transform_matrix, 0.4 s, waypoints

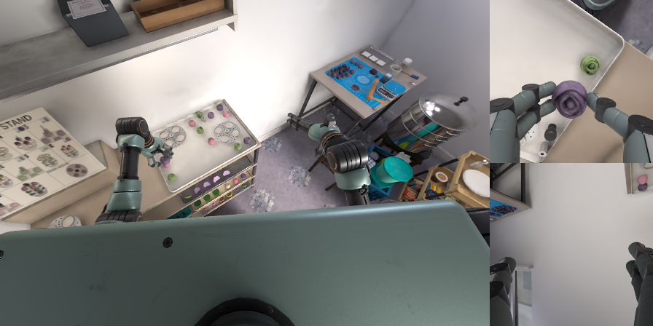R 500 -270 1199, 91 0 -42, 0 100 0, 126, tips 0 -75 146, 12 74 147, -12 74 147. L 483 343 985, 0 0 -100, -83 56 0, 32, tips 0 25 145, 12 -25 146, -12 -25 146. Base. Camera 115 -5 1658, 43 -3 -90, -7 -100 0
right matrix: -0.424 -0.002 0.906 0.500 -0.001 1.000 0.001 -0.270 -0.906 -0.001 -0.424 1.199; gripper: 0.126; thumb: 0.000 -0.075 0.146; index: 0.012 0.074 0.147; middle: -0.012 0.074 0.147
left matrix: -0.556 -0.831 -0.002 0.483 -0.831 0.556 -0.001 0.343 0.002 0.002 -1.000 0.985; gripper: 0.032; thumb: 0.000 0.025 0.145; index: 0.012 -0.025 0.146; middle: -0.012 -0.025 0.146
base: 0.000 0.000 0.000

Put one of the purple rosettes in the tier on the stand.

left matrix: -0.556 -0.831 -0.002 0.483 -0.831 0.556 -0.002 0.343 0.002 0.000 -1.000 0.984; gripper: 0.019; thumb: 0.000 0.016 0.143; index: 0.012 -0.016 0.145; middle: -0.012 -0.017 0.144
base: 0.024 0.065 0.238
